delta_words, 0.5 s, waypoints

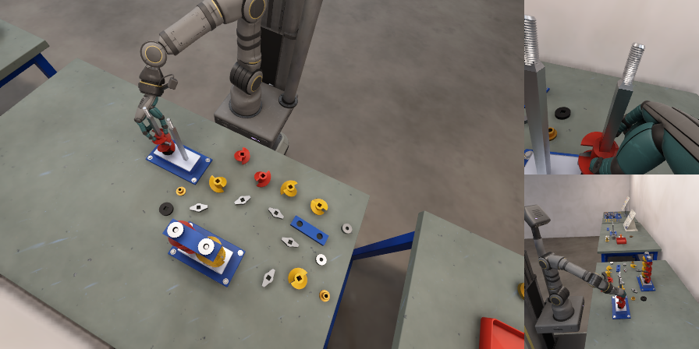R -265 613 407, 33 87 -37, -75 0 -66, 16, tips 14 19 105, 13 58 105, 6 38 55. Base. Camera 1502, 7 90 42, 100 -8 0

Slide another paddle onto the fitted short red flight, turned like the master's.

R left 33 up 81 away 37 open 32t499478500i500523500m499500506 B501499500
